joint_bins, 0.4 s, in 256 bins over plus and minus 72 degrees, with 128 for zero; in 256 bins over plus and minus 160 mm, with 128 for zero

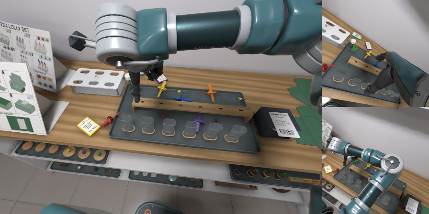R joints 112 6 -90 110 -104 94 -76, 426 151 1141, 0 0 -100, 100 0 0, 96, tips 15 -12 123, 23 106 124, 6 106 125, -10 40 71, -22 38 64. Torso joints 730. Base. Head 15 52. Camera 126 18 1444, 60 16 -79, 25 -97 0

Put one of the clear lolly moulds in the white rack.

125 124 125 128 124 126 130 211 128 137 129 129 116 129 128 118 128 128 129 125 128 128 126 128 128 128 128 128 128
